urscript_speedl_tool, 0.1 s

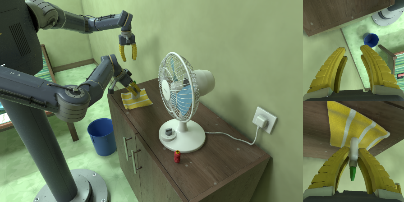R -109 625 965, 42 85 32, -59 0 80, 21. L -159 546 1218, 1 100 -7, -95 -1 -30, 41. Camera 1485, -2 58 81, 100 3 0

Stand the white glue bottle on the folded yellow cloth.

speedl(in_tool([0.010, 0.006, 0.018, 0.00, 0.00, 0.00]), a=5) # right
rq_move(245) # right
speedl(in_tool([0.001, 0.000, 0.000, 0.00, 0.00, 0.00]), a=5) # left
rq_move(162) # left
